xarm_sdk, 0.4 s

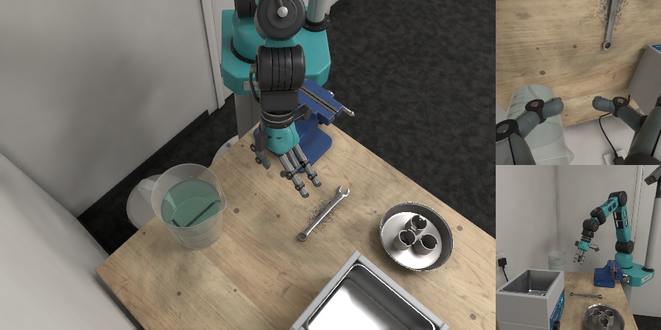R 518 18 152, 37 -2 -93, 64 73 24, 27, tips 0 -22 108, 19 86 109, 0 20 109, -19 86 109. Camera 880 -23 861, -47 -2 -88, 2 100 -3
arm.set_servo_cartesian([517.7, 18.1, 151.7, 165.8, 16.5, 134.7])
arm.set_gripper_position(217)
arm.move_thumb(0.0, -22.0, 107.9)
arm.move_index(19.3, 86.0, 108.7)
arm.move_middle(0.0, 19.8, 109.3)
arm.move_ring(-19.3, 85.8, 108.9)

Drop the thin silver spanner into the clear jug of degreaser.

arm.set_servo_cartesian([540.6, 105.6, 75.4, 178.1, 1.9, 134.7])
arm.set_gripper_position(219)
arm.move_thumb(0.0, -22.2, 107.6)
arm.move_index(19.3, 86.1, 108.9)
arm.move_middle(0.0, 19.7, 109.3)
arm.move_ring(-19.3, 85.0, 109.0)
